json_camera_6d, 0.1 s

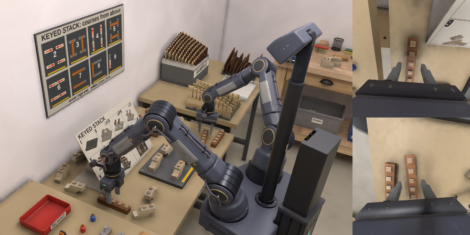R 159 74 1924, -6 85 52, -97 -17 16, 52. L -262 328 1458, -6 85 52, 43 -45 79, 52. Base. Camera 1105, 6 -85 -52
{"right": {"position": [0.159, 0.074, 1.924], "rotation": [-0.224, 0.498, -0.838, -0.973, -0.166, 0.161], "gripper": 0.052}, "left": {"position": [-0.262, 0.328, 1.458], "rotation": [-0.902, -0.270, 0.336, 0.427, -0.446, 0.787], "gripper": 0.052}, "base": [0.000, 0.000, 0.000]}

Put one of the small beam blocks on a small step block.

{"right": {"position": [0.159, 0.074, 1.924], "rotation": [-0.224, 0.498, -0.838, -0.973, -0.166, 0.161], "gripper": 0.052}, "left": {"position": [-0.263, 0.331, 1.460], "rotation": [-0.902, -0.270, 0.337, 0.427, -0.446, 0.786], "gripper": 0.052}, "base": [0.000, 0.000, 0.000]}
